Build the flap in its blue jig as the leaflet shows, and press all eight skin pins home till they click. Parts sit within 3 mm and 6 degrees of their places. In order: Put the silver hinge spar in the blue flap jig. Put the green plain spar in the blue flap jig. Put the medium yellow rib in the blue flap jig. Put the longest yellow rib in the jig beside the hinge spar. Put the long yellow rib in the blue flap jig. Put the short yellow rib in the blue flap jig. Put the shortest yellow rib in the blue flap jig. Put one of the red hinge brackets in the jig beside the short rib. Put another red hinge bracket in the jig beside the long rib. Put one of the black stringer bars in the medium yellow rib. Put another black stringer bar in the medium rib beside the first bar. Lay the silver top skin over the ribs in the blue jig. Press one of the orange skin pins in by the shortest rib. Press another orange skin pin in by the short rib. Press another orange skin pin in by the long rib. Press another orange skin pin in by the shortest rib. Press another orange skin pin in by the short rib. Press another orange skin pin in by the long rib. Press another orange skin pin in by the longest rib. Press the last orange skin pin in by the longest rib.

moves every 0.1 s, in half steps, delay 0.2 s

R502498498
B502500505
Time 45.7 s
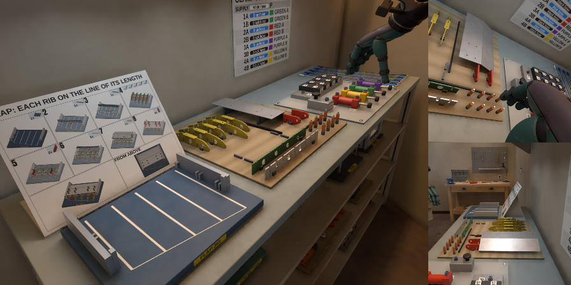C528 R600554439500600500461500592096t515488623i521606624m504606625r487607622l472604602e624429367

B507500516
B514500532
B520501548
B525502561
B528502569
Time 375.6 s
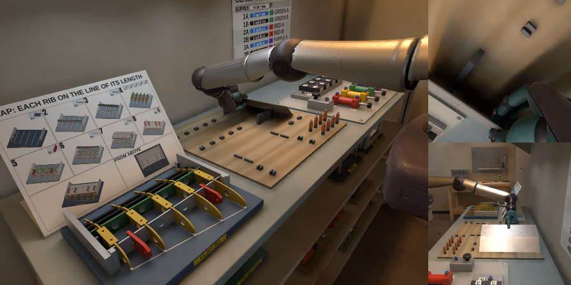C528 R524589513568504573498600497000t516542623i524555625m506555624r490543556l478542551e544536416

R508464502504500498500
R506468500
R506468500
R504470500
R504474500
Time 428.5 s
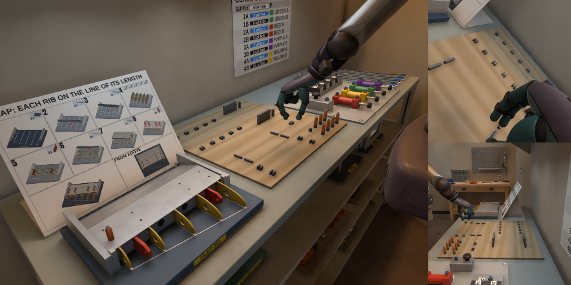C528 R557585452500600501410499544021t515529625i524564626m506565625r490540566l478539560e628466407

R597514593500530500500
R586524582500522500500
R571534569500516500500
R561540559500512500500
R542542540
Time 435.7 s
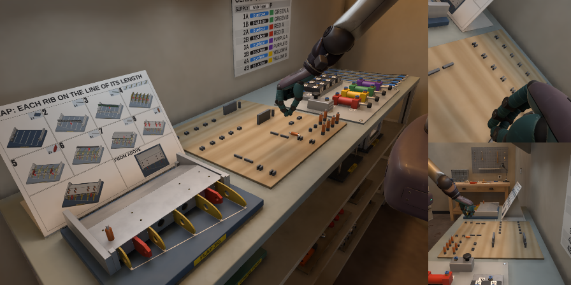C528 R552582450501600501409500541000t515545623i523553625m506553624r490543556l478542551e624463405

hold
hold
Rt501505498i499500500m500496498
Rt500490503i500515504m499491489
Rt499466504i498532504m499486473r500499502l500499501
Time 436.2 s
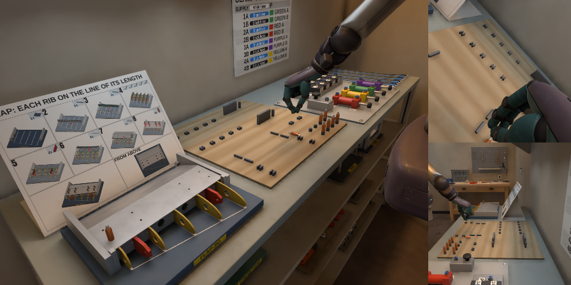C528 R559582456501600500412500548000t515545623i523553625m506553624r490543556l478542551e627464405

Rt497454501i495544499m499492461r500498506l501498505
Rt501463499i492536495m501500464r500498508l501498507
Rt502475496l501499506
Rt501486497m501502493r500499504
Rr500500502l500500502
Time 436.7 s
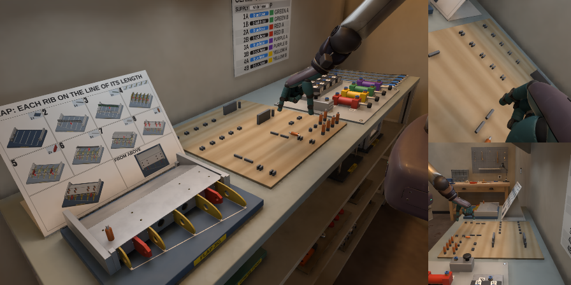C528 R559582456501600500412500548053t514502626i518598626m505542582r490541562l479539555e627464405

Rt500498499i500499500
R500500500498496500500
R502502502496488500500t500504501i500495501
R502504508490478498500t500504501
R503508512486468499500t500506501i500495501
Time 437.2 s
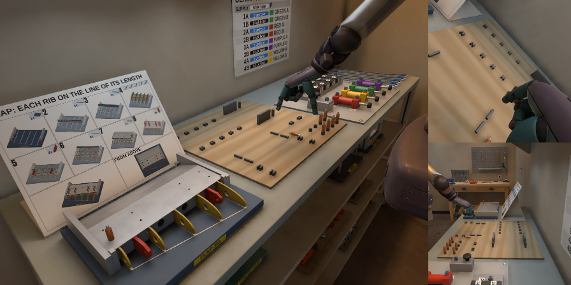C528 R559582456501600500412501547069t515490623i515604624m506544575r490541566l479539559e627464405

R503510514484460497500t500505501i500495501m500500499
R503510514482458497500t500501500i500498500
R503508514482456497500t500504500i500495500
R503508514480456497500t500506500i500495500
R503510514480456497500t500509500i500495500
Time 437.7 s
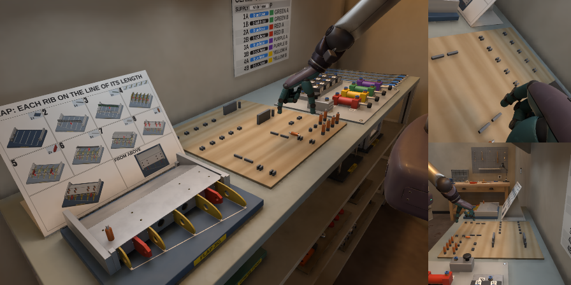C528 R560584458503600491404505526059t515496625i515596625m506544574r490541566l479539559e627469411

R503510514480456497500t500506500i500495500
R503510514482456495500i500495500
R503510514482456495500t500505500i500493500
R503510514482456497500t500501500i500498500
R501510514480456497500t500506500i500494500m500500499r500500499l500500499
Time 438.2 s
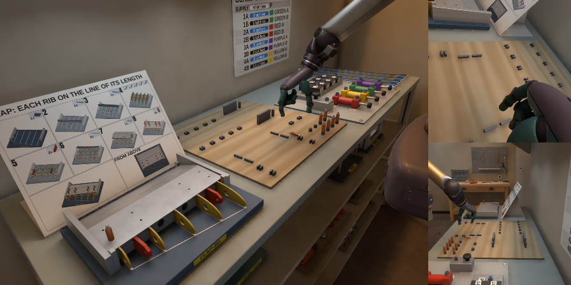C528 R560586461509598480400508499046t515505625i515588625m506544574r490541566l479539559e624478420

R501510514480456497500i500493500m500500501r500499500l501500500
R501510512480456497500t500510500i500493500m500500501
R501510512482456497500t500510500i500490500r500500501l500500501
R501510512482454495500t500509500i500493500
R501510512482456495500t500509500i500495500
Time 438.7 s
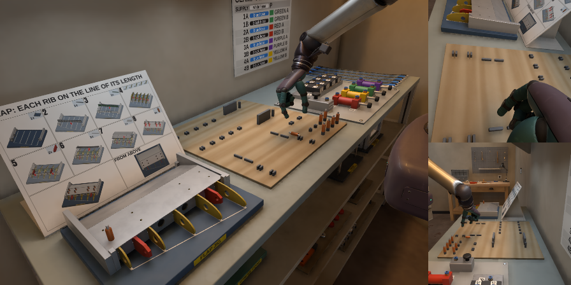C528 R561588464518594472405508468033t515513625i515579625m506544574r490540566l479539559e618489429

R500512510480456495500t500505500i500495500
R500516510482460497500t500505500i500495500
R500522506486468497500t500501500i500497500
R500528504490476498500t500506499i500495499m500500499r500500499l500500499
R500534500494482498500t500502499i500498499m500500499l501500500
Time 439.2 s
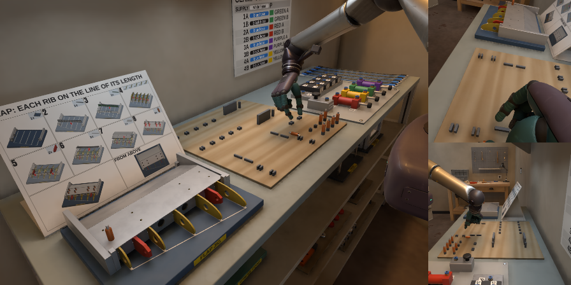C528 R561590466529590467419504441016t515525625i515569626m506544574r490540566l479539560e608503436

R500538498494486498500t500507499i500494499m500500499r500500499l500500499
R500538498496486498500t499500500i500501500m500500501r500500501l500500501
R500536498496488498500t500504499i500497499m500500499r500500499l500500499
R502534498496488498500t500498501i500502501m500500501r500500501l500500501
R502526498496490500500i499501501
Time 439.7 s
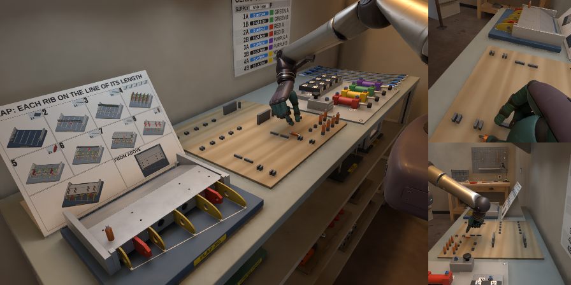C528 R561597467535587466428501430008t515530624i516564625m506544574r490540566l479539560e602512439

R500520496
R500512496498496500500t500499500
Rl500500499
hold
R500500498
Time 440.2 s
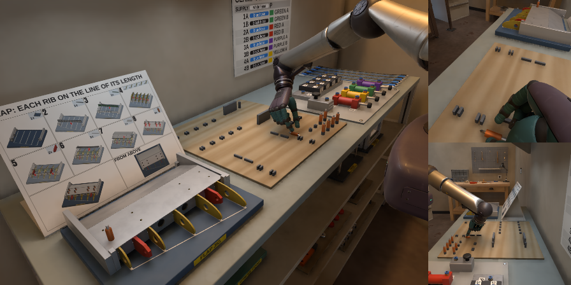C528 R561602467537587466432500426010t515529625i515565625m506543574r490540567l479539560e599518440

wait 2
R500502498
R500504498t500501500i500499500
R498510498
R498514498
R498516498
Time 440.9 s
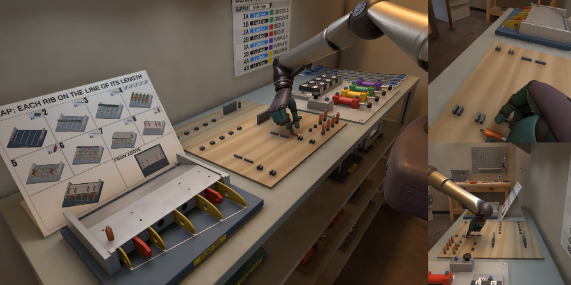C528 R561602467537586466432500426010t515529625i515565625m506543574r490540567l478539559e598519440

R498514498
R500510500
R500506500
R500504498
R500504498
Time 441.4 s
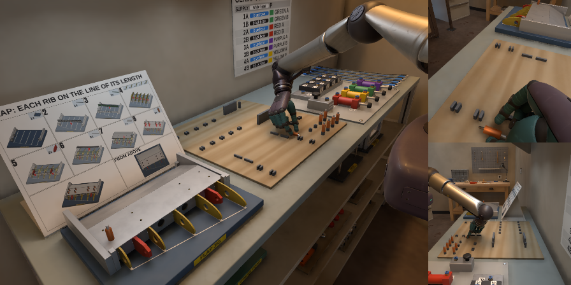C528 R561605467537586466432500426009t515530625i515564625m506544574r490540567l478539559e597521440

hold
hold
hold
hold
hold
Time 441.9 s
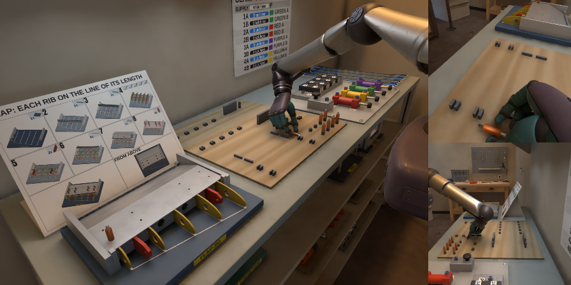C528 R561606467537586466432500426009t515530625i515564625m506544574r490540567l478539559e597522440

hold
R502500496
hold
hold
R502500498
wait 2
Rt500505500i501495500
hold
Rt500505500i501494500
Rt499506500i500495500
Rt499506500i500495500
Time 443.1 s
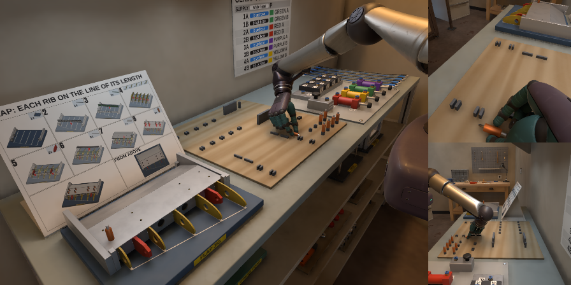C528 R561606467537587466432500426004t515532625i516560626m506544574r490540567l478539559e597522440

R500498496t500508499i500501500
Rt500506498i501498499r500500499
Rt500508497i501492497m500500499
Rt500509497i502487496m500500497r500500497l501500497
Rt500506498i501491497r500500497
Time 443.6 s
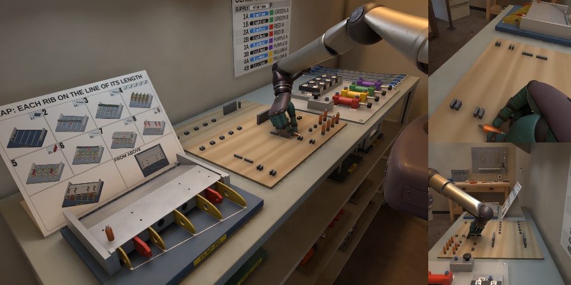C528 R561606467537586466432500426000t516537625i516558626m506544574r490540566l478539559e597522440

Rt500505498i501494498m500500497r500500497
R500500498m500500497r500500497l500501498
Rt501507498i501495499m500500497r500501498
Rr500501498
hold
